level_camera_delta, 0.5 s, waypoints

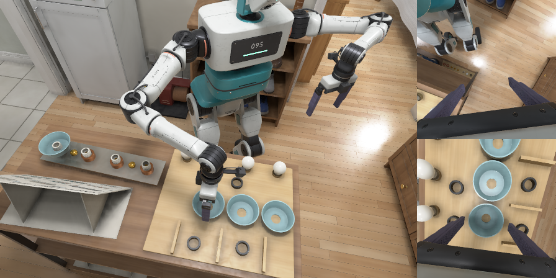R 30 856 389, 0 100 0, -17 0 -98, 128. L 498 772 760, 0 100 0, 93 0 37, 128. Base. Camera 935, 3 79 61, 100 -3 0

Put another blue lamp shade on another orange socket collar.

R498539502500500500460 L500500500 B500500500
